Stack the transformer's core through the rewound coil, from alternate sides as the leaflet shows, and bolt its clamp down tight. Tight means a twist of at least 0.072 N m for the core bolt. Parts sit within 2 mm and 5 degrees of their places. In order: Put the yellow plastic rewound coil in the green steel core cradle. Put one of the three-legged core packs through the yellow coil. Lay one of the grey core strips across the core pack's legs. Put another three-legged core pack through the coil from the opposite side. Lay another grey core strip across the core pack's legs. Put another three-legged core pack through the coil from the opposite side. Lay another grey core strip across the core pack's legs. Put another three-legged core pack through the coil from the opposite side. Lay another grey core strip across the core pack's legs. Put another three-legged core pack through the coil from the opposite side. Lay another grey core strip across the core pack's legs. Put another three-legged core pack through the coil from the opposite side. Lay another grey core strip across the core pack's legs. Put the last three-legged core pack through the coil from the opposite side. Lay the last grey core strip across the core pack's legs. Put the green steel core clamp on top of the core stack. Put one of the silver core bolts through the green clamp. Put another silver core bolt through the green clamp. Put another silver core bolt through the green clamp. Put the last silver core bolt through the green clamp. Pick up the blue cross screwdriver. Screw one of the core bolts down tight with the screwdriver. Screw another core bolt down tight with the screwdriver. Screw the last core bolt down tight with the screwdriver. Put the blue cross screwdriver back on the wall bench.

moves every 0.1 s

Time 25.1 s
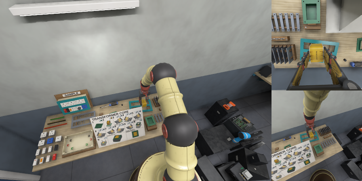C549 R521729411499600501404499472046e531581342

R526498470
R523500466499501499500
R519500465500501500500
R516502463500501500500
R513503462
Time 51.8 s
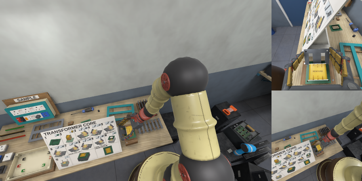C549 R477696327433572482474500596095e532549303

R500499500500501499500
R500500500500501498500
R500501500501500497500
R501501499502500496500
R501500499502500495500
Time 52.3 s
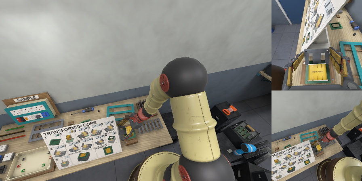C549 R476698327437576483474500597095e531548302

R502500499502500495500
R502500500501500495500
R502501500501500495500
R502501500502500494500
R501501499502500495500
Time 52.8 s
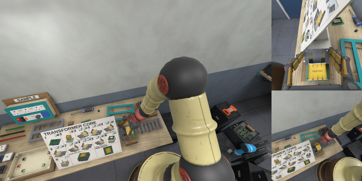C549 R476699327445582486474500597095e529546299

R501500499502500495500
R502500499501500494500
R502500499501500494500
R502502500502500494500
R502502500502500494500
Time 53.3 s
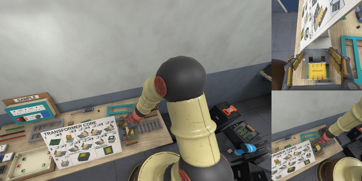C549 R477700327453588488475500597095e527544297

R503501499502500494500
R503501499502500494500
R503502500502500494500
R502501500501500494500
R501500500501500494500
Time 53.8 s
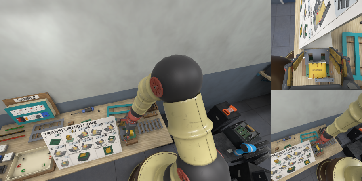C549 R478702328463593490475500597095e524543296

hold
R501499499
hold
hold
R503499499501500498500
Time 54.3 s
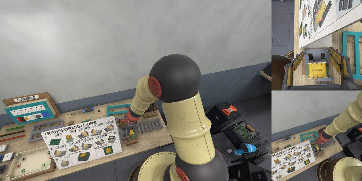C549 R478702328466593491475500597095e523543295

R504500500501500496500
R504501500502500495500
R504501500502499495500
R504501500502499495500
R504500500501500495500
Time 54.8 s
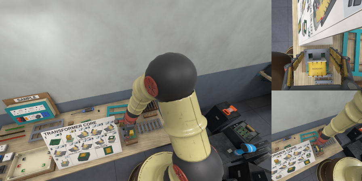C549 R479703328474596494474499596095e520542295

R505501500501500494500
R505502500501500494500
R505501501502500494500
R506501500502500494500
R506501500502500494500
